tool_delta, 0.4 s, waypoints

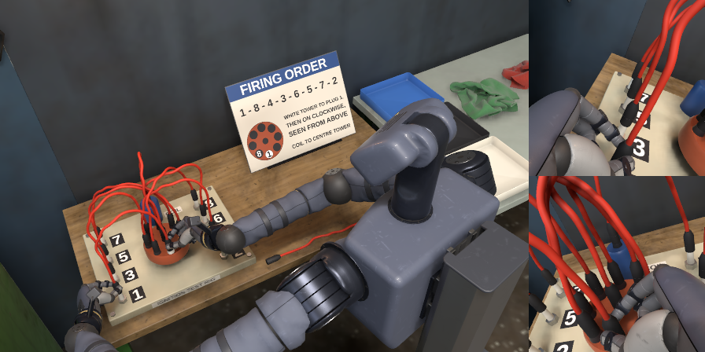R -325 1089 871, -80 58 -13, -15 0 99, 2, tips 16 36 123, 16 62 124, 7 45 62, -10 44 55, -22 42 50. L -461 1116 752, 44 57 69, 84 2 -55, 3, tips 17 -34 123, 16 -60 126, 7 -45 62, -10 -43 55, -22 -42 51. Base. Camera 1218, -4 70 71, 100 6 0

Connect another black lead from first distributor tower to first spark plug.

R496501486500499500504t500497500i501503500m500501499r500500499l500500500 L498501489499499499504t500503500i500496499m500499499r500500500l501500500 B500500500
